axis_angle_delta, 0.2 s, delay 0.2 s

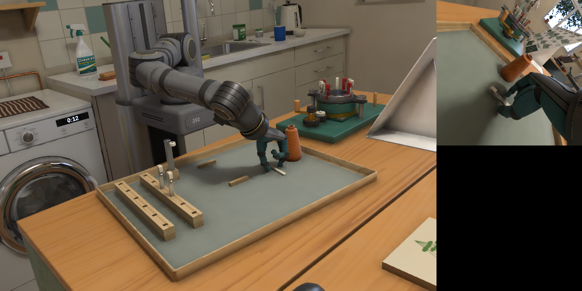R 533 -99 877, -3 4 -100, 21 98 4, 12, tips 12 22 104, 13 58 105, 5 37 62. Base. Camera 1102 -728 1264, -72 59 -36, 66 75 -9

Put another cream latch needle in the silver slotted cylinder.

position: -0.8 0.1 2.0; rotation: -0.28 -0.96 -0.08 11.2; gripper: 1.2; thumb: 0.0 0.1 0.0; index: 0.0 -0.2 0.0; middle: 0.0 0.0 0.0
